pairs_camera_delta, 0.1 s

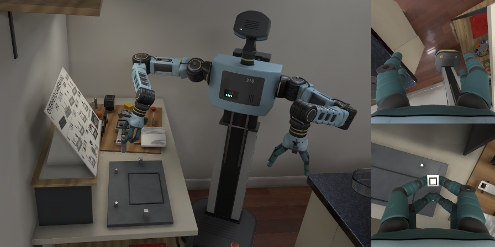R -260 74 1586, -39 87 30, -42 -46 78, 13, tips 19 -15 130, 19 15 130, -19 5 127, -19 -5 128. L 376 154 1287, -9 88 46, -95 -22 24, 112, tips 19 66 131, 19 -66 131, -19 -66 131, -19 66 131. Base. Camera 978, 9 -88 -46

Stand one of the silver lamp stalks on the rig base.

R: position x=+6 y=+31 z=-48 rotation rx=+0.0 ry=-2.4 rz=-0.8 grip=-13 thumb thumb_x=+0 thumb_y=+24 thumb_z=-12 index index_x=+0 index_y=-36 index_z=-23 middle middle_x=+0 middle_y=-25 middle_z=-18 ring ring_x=+0 ring_y=+26 ring_z=-19 | L: position x=+0 y=+0 z=+0 rotation rx=+0.1 ry=+0.0 rz=+0.1 | base forward=+0 left=+0 turn_left=+0.0
